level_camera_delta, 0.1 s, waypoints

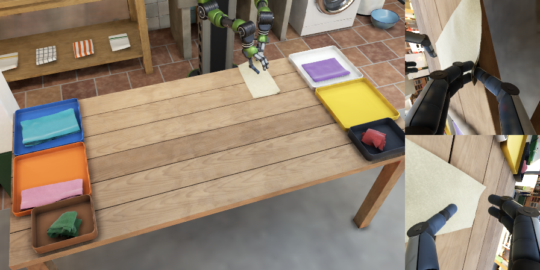R 320 1313 1675, 55 64 -54, 46 -77 -45, 52, tips 0 -35 145, 12 34 147, -12 34 147. L 331 1368 1846, -18 62 -77, 14 79 60, 0, tips 0 9 146, 12 -6 147, -12 -4 147. Base. Camera 1393, 0 74 67, 100 0 0

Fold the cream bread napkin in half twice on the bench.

R434492564489500489501t500500500i500500500m500500500 L500500500500500500500t500496499i500503498m500504498 B500500500
